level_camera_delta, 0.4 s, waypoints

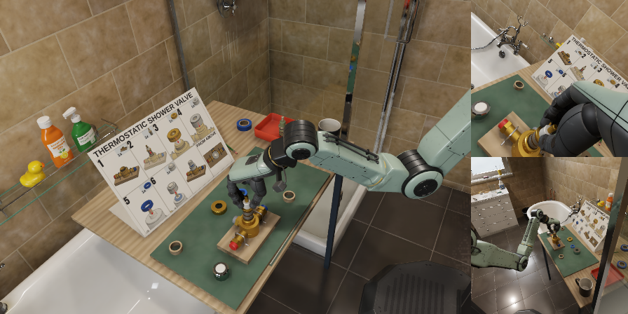R -30 717 652, -4 100 1, -91 -4 41, 11, tips 19 40 148, 31 69 150, 8 71 150, -14 51 67. Camera 1691, -6 65 76, 100 9 0

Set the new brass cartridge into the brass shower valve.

R500506500500500500489t502524491i498487495m500488495r500500500
